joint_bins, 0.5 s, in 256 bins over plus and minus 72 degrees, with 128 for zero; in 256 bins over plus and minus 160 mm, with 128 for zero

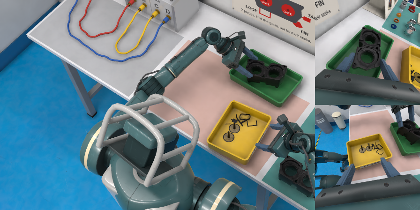R joints 75 82 -65 122 -55 62 -51, 384 -206 137, 15 73 -67, 99 -12 10, 75. L joints 72 5 -40 43 79 -76 127, 660 -10 79, 17 -73 -66, -97 -23 1, 73. Torso joints 255. Base. Camera -365 -492 1594, 39 39 -83, 54 -83 -14

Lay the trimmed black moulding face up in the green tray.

128 128 128 128 128 128 128 174 126 128 128 126 128 130 125 148 128 128 128 128
